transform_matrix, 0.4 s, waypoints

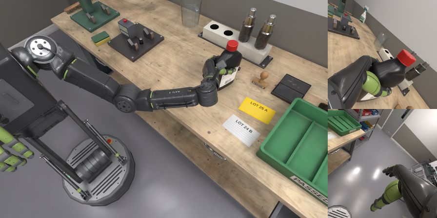R 358 49 515, 0 0 -100, 100 0 0, 96, tips 15 -12 123, 21 106 124, 4 106 125, -13 107 122, -28 104 102. L 465 715 274, 23 91 -34, 97 -23 2, 59, tips 15 -6 125, 21 -80 126, 4 -78 126, -12 -78 122, -27 -80 110. Camera 701 176 834, -42 33 -85, 72 69 -9
right matrix: 0.002 1.000 -0.002 0.358 1.000 -0.002 -0.001 0.049 -0.001 -0.002 -1.000 0.515; gripper: 0.096; thumb: 0.015 -0.012 0.123; index: 0.021 0.106 0.124; middle: 0.004 0.106 0.125; ring: -0.013 0.107 0.122; little: -0.028 0.104 0.102
left matrix: 0.066 0.972 0.225 0.465 0.337 -0.234 0.912 0.715 0.939 0.016 -0.343 0.274; gripper: 0.059; thumb: 0.015 -0.006 0.125; index: 0.021 -0.080 0.126; middle: 0.004 -0.078 0.126; ring: -0.012 -0.078 0.122; little: -0.027 -0.080 0.110

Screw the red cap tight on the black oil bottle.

right matrix: 0.002 1.000 -0.001 0.358 1.000 -0.002 0.000 0.049 0.000 -0.001 -1.000 0.515
left matrix: 0.067 0.972 0.226 0.465 0.337 -0.235 0.912 0.715 0.939 0.015 -0.343 0.274; gripper: 0.054; thumb: 0.015 -0.005 0.125; index: 0.021 -0.072 0.126; middle: 0.004 -0.076 0.126; ring: -0.012 -0.076 0.122; little: -0.028 -0.074 0.110
